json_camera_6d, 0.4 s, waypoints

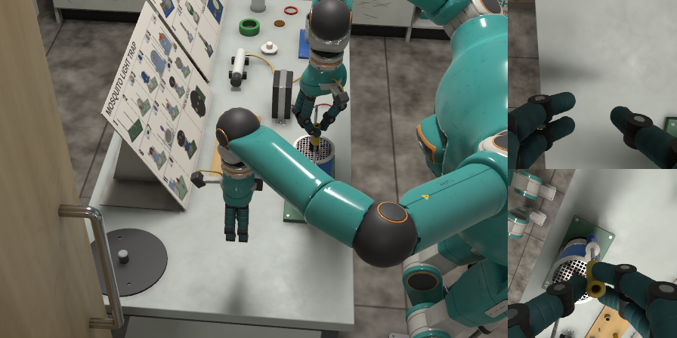R 123 -84 1359, -3 72 69, -91 27 -32, 4, tips 0 -12 145, 12 8 147, -12 11 147. L -27 104 1314, -1 72 70, 9 -69 71, 29, tips 0 24 146, 12 -22 147, -12 -22 146. Base. Camera 1140, 1 -72 -69
{"right": {"position": [0.123, -0.084, 1.359], "rotation": [0.422, 0.634, -0.648, -0.906, 0.274, -0.322], "gripper": 0.004, "thumb": [0.000, -0.012, 0.145], "index": [0.012, 0.008, 0.147], "middle": [-0.012, 0.011, 0.147]}, "left": {"position": [-0.027, 0.104, 1.314], "rotation": [-0.996, -0.069, 0.061, 0.092, -0.694, 0.714], "gripper": 0.029, "thumb": [0.000, 0.024, 0.146], "index": [0.012, -0.022, 0.147], "middle": [-0.012, -0.022, 0.146]}, "base": [0.000, 0.000, 0.000]}

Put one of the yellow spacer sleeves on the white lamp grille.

{"right": {"position": [0.125, -0.078, 1.365], "rotation": [0.422, 0.636, -0.646, -0.906, 0.267, -0.329], "gripper": 0.000, "thumb": [0.000, -0.004, 0.142], "index": [0.012, 0.002, 0.144], "middle": [-0.012, 0.003, 0.144]}, "left": {"position": [-0.027, 0.104, 1.314], "rotation": [-0.996, -0.069, 0.061, 0.092, -0.694, 0.714], "gripper": 0.028, "thumb": [0.000, 0.024, 0.146], "index": [0.012, -0.022, 0.147], "middle": [-0.012, -0.023, 0.146]}, "base": [0.000, 0.000, 0.000]}
